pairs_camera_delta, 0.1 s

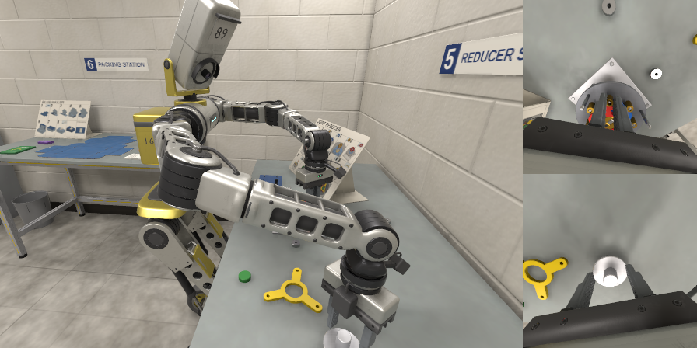R 155 288 453, -6 94 34, 58 31 -75, 56. L 163 95 807, 0 92 38, -87 19 -46, 13. Base. Camera 485, 1 -93 -38

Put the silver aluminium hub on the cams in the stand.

R: position x=-7 y=+9 z=+0 rotation rx=+2.1 ry=+1.0 rz=-2.1 grip=-40 | L: position x=+1 y=+7 z=+3 rotation rx=-0.1 ry=+0.0 rz=-0.1 grip=-7 | base forward=+0 left=+0 turn_left=+0.0
